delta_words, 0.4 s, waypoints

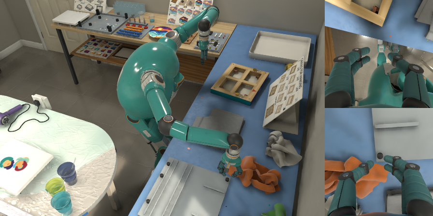R 246 1159 792, -1 100 0, -90 -1 43, 23, tips 0 -20 146, 12 19 146, -12 19 147. L 195 975 1520, 1 100 1, -25 1 -97, 40, tips 0 29 146, 12 -28 147, -12 -28 147. Base. Camera 2027, -4 67 74, 100 7 0

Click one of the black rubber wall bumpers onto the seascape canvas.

R left 1 down 26 tipaway 0 open 1i500500500m500501500 L open 1t500500500i500500500m500500500 B500500500
